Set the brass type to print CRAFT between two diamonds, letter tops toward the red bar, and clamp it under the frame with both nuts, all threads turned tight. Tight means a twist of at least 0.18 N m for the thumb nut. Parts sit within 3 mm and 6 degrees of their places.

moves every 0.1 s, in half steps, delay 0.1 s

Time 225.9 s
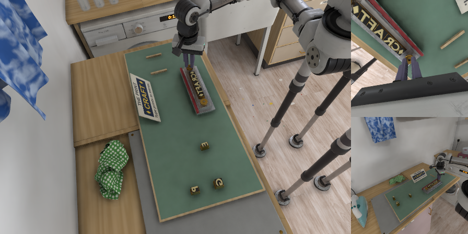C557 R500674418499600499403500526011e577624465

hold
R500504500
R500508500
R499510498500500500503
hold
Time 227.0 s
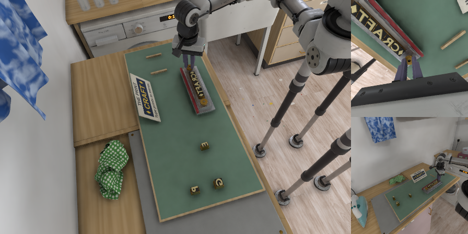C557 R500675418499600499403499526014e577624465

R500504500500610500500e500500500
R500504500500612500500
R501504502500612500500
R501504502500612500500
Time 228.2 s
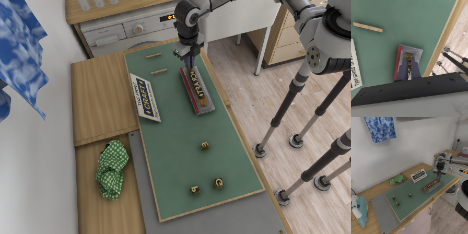C557 R500675419500600501581500558009e578618464

R500502500500612500500
R500502500500612500500
R498502501500610500500
R498504501500604500500
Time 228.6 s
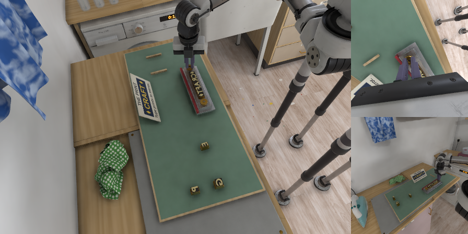C557 R500676419500600501599500483009e578615464

R498504501500568500500
hold
R498504501500504500500
hold
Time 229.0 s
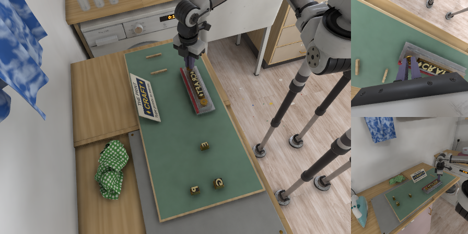C557 R500676419501600501579500438009e578612464

R498502501
R498498501
R497494499500492500500
R499492498500454500500e501512502
R499496498500412500500
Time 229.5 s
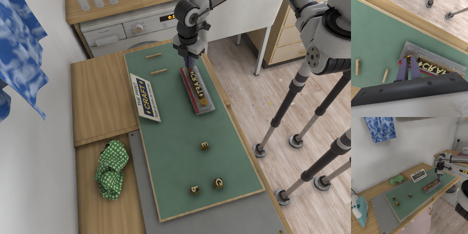C557 R500675419501600501580500440009e578612464

R500500500500388500500
R500498500500384500500
R502500499500384500500
R501500502500384500500
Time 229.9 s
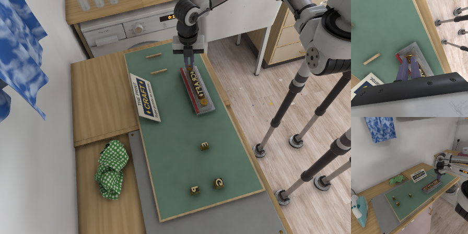C557 R500674419500600501600500505009e578615464

R501500502500384500500e499522503
R500500500500384500500
R499502498500384500500
R500502500500384500500
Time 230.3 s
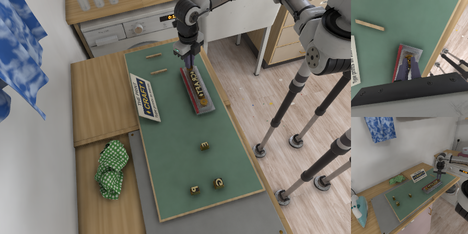C557 R500674419499600501564500577009e578619464

R500502500500384500500
R500500500500386500500
R499500498500384500500
R500502500500384500500e498518501
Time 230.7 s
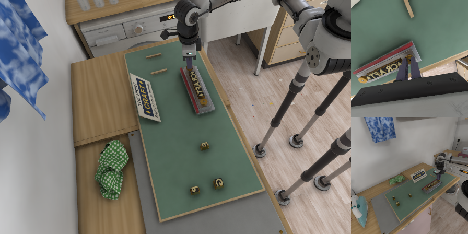C557 R500675419499600500487500599009e577621465

R500502500500384500500
R500500500500384500500
R500498500500384500500
R500498500500384500500
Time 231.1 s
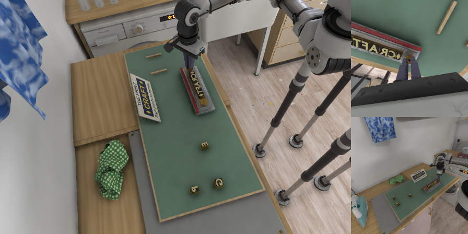C557 R500675418499600500419500558009e577624465

R500500500500384500500e497514499
R500500500500384500500
R499500498500384500500
R499498498500386500500
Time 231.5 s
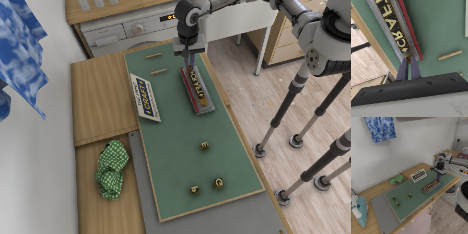C557 R500675418500600499402500480009e577627465

R499500498500386500500
R500500500500384500500
R500500500500384500500
R502502499502384499500
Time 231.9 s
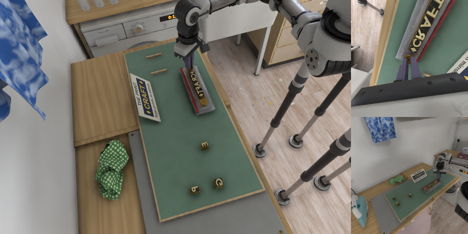C557 R500674418500600499448499415009e577628465

R500500500502384499500
R500502500500392500500
R500506500500430500500
R500512500500472500500
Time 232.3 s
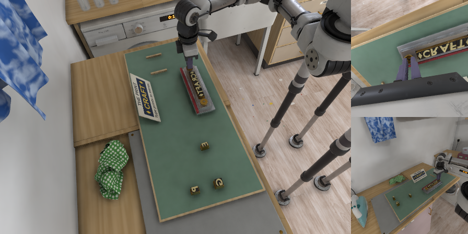C557 R500675418501600500525500403009e577629465

R500510500
hold
hold
R500506500500546500500
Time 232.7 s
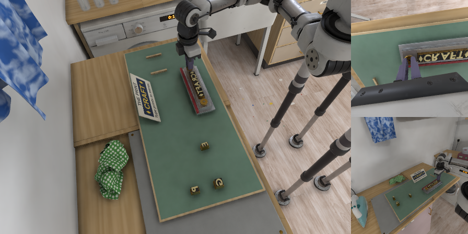C557 R500676418501600500537500407009e577630465

R500506500500592500500
R500506500500616500500
R500506500499618498500
R500506500499618498500
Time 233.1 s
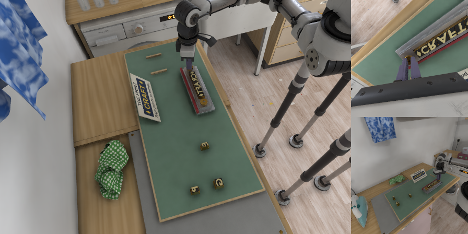C557 R500676418500600500478500402009e577628465

R502506499500620500500
R502506499500620500500e503502501
R501506497500618500500
R501506497500618500500
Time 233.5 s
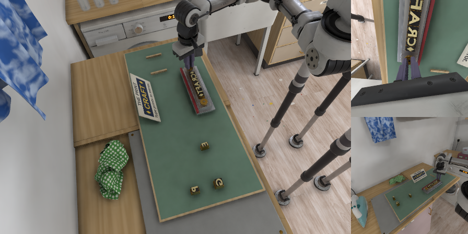C557 R500676418500600499413500450009e577627465

R499504498500618500500
R501506497497618499500
R501506497498618501500
R501504497500620500500
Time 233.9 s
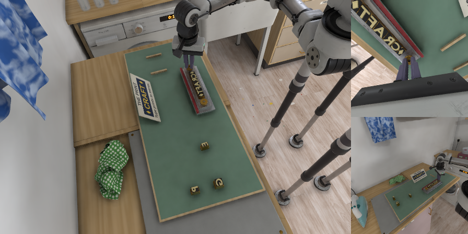C557 R500676418499600499405500530008e577625465

R501504497500620500500
R501504497498618501500
R499506498498618501500
R499504498500618500500
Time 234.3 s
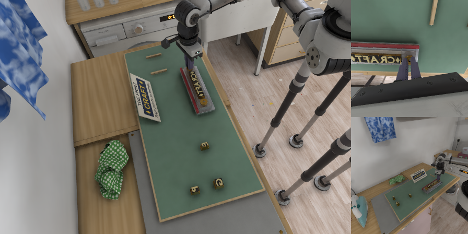C557 R500676418499600500458500591008e577623465

R499504498500618500500
R500504500500618500500
R502504499500618500500
R502504499500618500500
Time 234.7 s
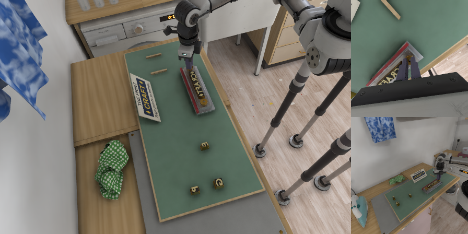C557 R500676419499600501538500592009e578620464

R500504500498618501500
R500504500500618500500
R501504502500618500500
R500504500500618500500
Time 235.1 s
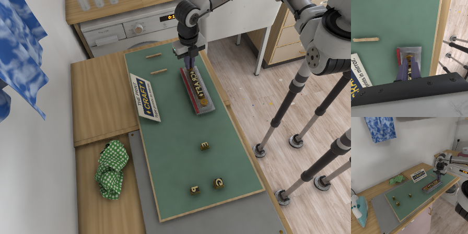C557 R500676419500600501594500534009e578616464

R500506500500618500500
R500506500500618500500
R500506500500612500500e501488496
R500506500500572500500
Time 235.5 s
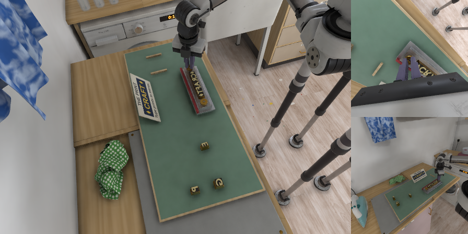C557 R500676419500600501589500454009e578612463

R500506500500530500500
hold
hold
R500500500
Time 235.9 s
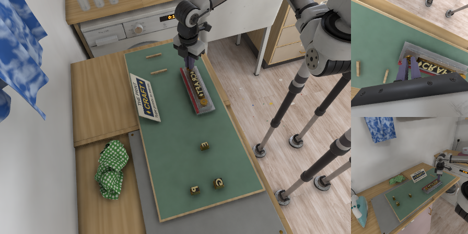C557 R500676419500600501577500436009e578611463

R500496500500492500500
R500494500500454500500
R500496500500412500500
R500500500500388500500
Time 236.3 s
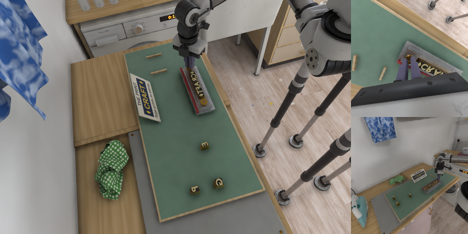C557 R500675419500600501588500453009e579611463

R500500500500384500500
R500500500500384500500e497526503
R499500503500384500500
R500500500500384500500
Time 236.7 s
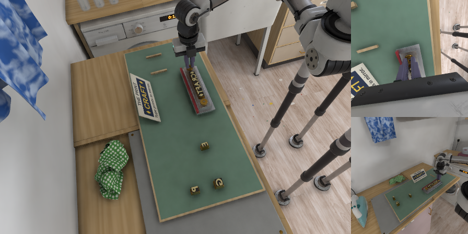C557 R500675419500600501595500533009e578615464

R500500500500384500500
R499500498500384500500
R497500499500384500500
R500500500500382500500
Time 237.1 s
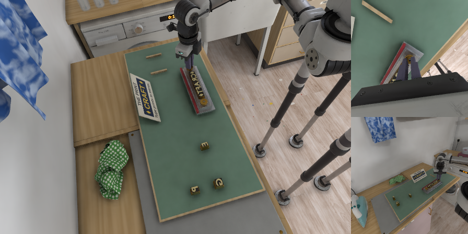C557 R500675418499600500540500592009e578619464

R501500502500382500500e498520501
R500500500500384500500
R500500500500384500500
R500498500500384500500
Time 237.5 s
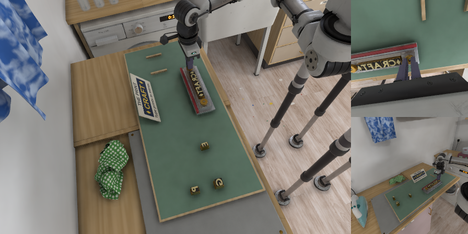C557 R500675418499600500460500591009e577623464

R501500502500384500500
R500502500500384500500
R500502500500384500500
R500500500500384500500
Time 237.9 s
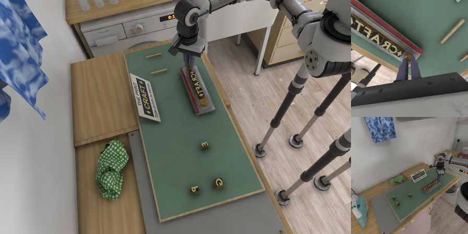C557 R500675418500600499405500532009e577625465

R500498500500382500500
R499500498500382500500
R499500498500384500500
R499500498500384500500
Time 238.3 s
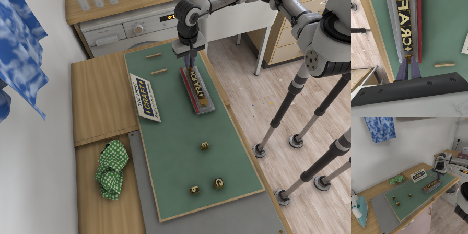C557 R500675418500600499412500452009e577627465

R500500500500384500500
R500502500500384500500
R500502500500384500500
R500500500500382500500
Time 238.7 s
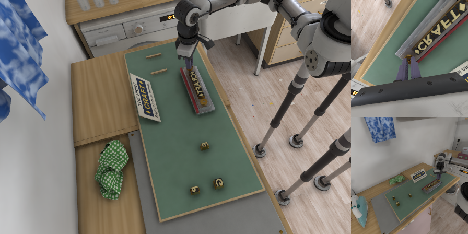C557 R500675418500600499476500403009e577628465

R501500502500390500500
R501506502502430499500e498512501
R500510500502472499500
R499508498
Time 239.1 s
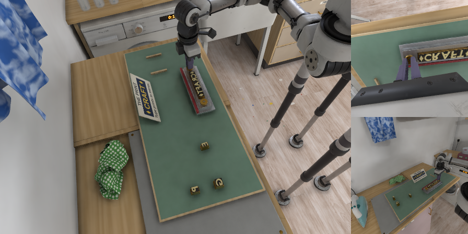C557 R500676418501600500537500407009e577630465

hold
R500506500
hold
R500506500500508500500
R500504500500546500500
R502504499500590500500
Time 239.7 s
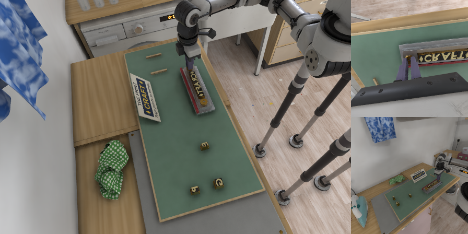C557 R500676418501600500536500407009e576631465

R501504497500614500500
R501504497500618500500
R500504500500618500500e501502502
R500506500498618501500
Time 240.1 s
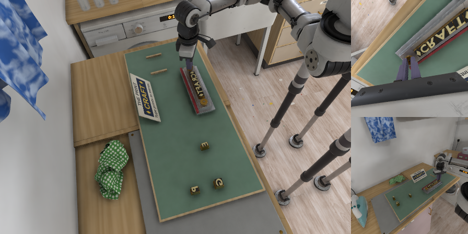C557 R500676418501600500468500405008e577629465

R500506500498618501500
R498506501500618500500
R498506501500620500500
R500506500500620500500
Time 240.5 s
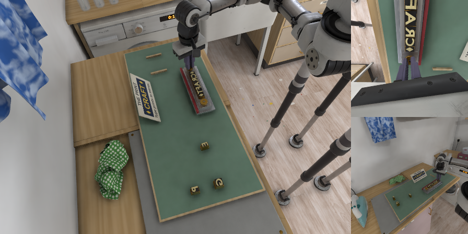C557 R500676418500600499409500459009e577629465

R500506500500618500500
R500506500500618500500
R501504502500618500500
R501504502500618500500e502496499
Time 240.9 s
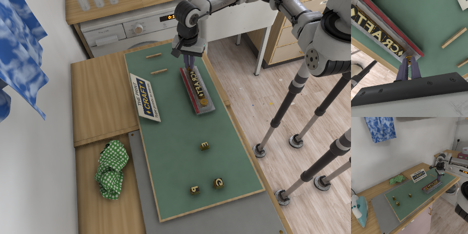C557 R500676418499600499408500540009e577626465

R501504502500618500500
R500504500500618500500
R500504500500618500500
R500504500500618500500e500494500
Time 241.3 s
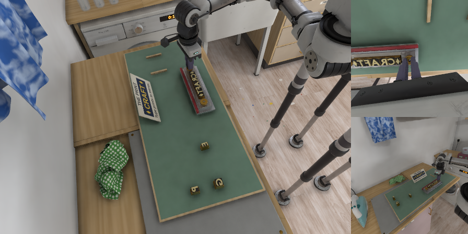C557 R500676419499600500468500595009e577624465

R500504500500618500500
R500504500500618500500
R500504500500618500500
R500504500500618500500
